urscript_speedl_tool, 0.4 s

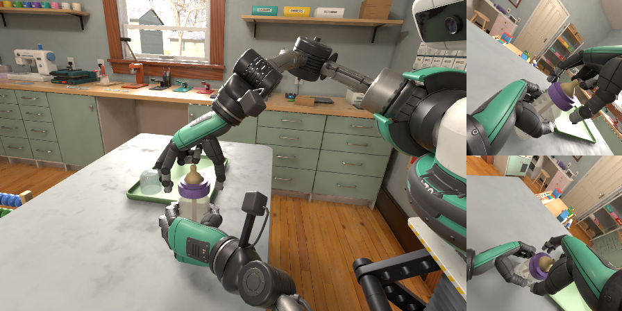R -62 232 404, 0 100 1, -100 0 -6, 76, tips 15 1 124, 24 92 126, 6 93 125, -10 41 65, -22 38 59. L -64 291 410, -8 18 98, 100 2 8, 47, tips 15 -14 124, 21 -75 125, 4 -76 125, -13 -77 122, -27 -87 110. Base. Camera 1174, 2 39 92, 100 -5 0

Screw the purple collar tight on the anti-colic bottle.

speedl(in_tool([-0.002, 0.002, 0.001, -0.02, -0.02, -1.45]), a=5) # right
rq_move(51) # right
set_thumb([0.000, 0.000, 0.000]) # right
set_index([0.000, 0.000, 0.000]) # right
set_middle([0.000, 0.000, 0.000]) # right
set_ring([0.000, 0.000, 0.000]) # right
set_little([0.000, 0.000, 0.000]) # right
speedl(in_tool([0.000, 0.000, 0.000, 0.00, 0.00, 0.00]), a=5) # left
rq_move(170) # left
set_thumb([0.000, 0.000, 0.000]) # left
set_index([0.000, 0.000, 0.000]) # left
set_middle([0.000, 0.000, 0.000]) # left
set_ring([0.000, 0.000, 0.000]) # left
set_little([0.000, 0.000, 0.000]) # left
set_base([0.000, 0.000, 0.000])
